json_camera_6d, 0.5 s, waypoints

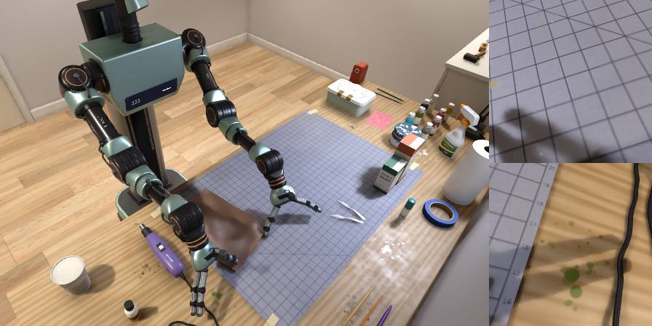R -71 358 905, 36 90 23, -48 40 -79, 126, tips 0 -102 126, 12 102 128, -12 101 129. L 170 214 1087, 37 92 12, -89 38 -23, 126, tips 0 102 125, 12 -102 129, -12 -102 129. Camera 916, 4 -72 -70
{"right": {"position": [-0.071, 0.358, 0.905], "rotation": [0.801, -0.172, -0.573, -0.477, 0.395, -0.785], "gripper": 0.126, "thumb": [0.000, -0.102, 0.126], "index": [0.012, 0.102, 0.128], "middle": [-0.012, 0.101, 0.129]}, "left": {"position": [0.170, 0.214, 1.087], "rotation": [0.259, 0.019, -0.966, -0.893, 0.385, -0.232], "gripper": 0.126, "thumb": [0.000, 0.102, 0.125], "index": [0.012, -0.102, 0.129], "middle": [-0.012, -0.102, 0.129]}}

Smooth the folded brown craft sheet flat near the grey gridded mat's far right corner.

{"right": {"position": [-0.071, 0.353, 0.899], "rotation": [0.801, -0.173, -0.573, -0.477, 0.394, -0.786], "gripper": 0.126, "thumb": [0.000, -0.102, 0.125], "index": [0.012, 0.102, 0.128], "middle": [-0.012, 0.102, 0.128]}, "left": {"position": [0.171, 0.214, 1.088], "rotation": [0.253, 0.021, -0.967, -0.892, 0.392, -0.225], "gripper": 0.126, "thumb": [0.000, 0.103, 0.126], "index": [0.012, -0.103, 0.128], "middle": [-0.012, -0.102, 0.128]}}
